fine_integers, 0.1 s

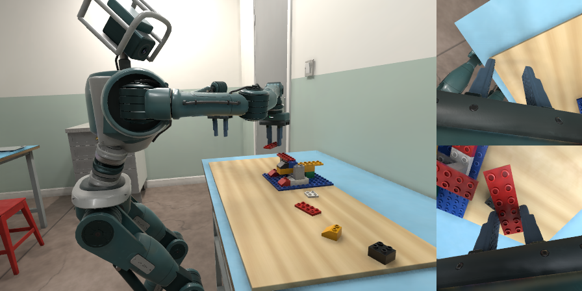R 566 -65 122, 1 0 -100, -49 87 -1, 31. L 418 159 142, 0 0 -100, 61 -79 0, 42. Base. Camera 20 -905 325, 33 92 -21, 94 -35 -5
56640,-6477,12157,-7998,30269,-62,3088,41829,15903,14221,-29703,-10190,16,4189,0,0,0

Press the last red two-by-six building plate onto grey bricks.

55581,-12532,12923,-11940,29055,-68,0,41830,15905,14224,-29696,-10188,10,4242,-9,-12,0
